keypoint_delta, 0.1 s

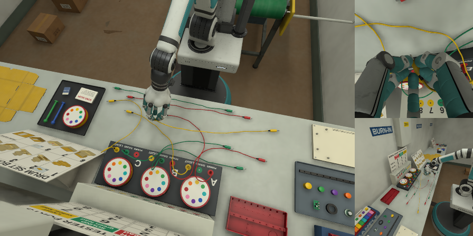R -133 698 310, -24 90 -37, 12 -35 -93, 17, tips 0 -16 147, 15 -5 147, 11 13 147, -10 13 147, -15 -5 146. Base. Camera 819, -5 92 39, 100 6 0

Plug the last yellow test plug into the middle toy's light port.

R493504463507489465498494494i500500500m490499496r510499496l500500500 B500500500
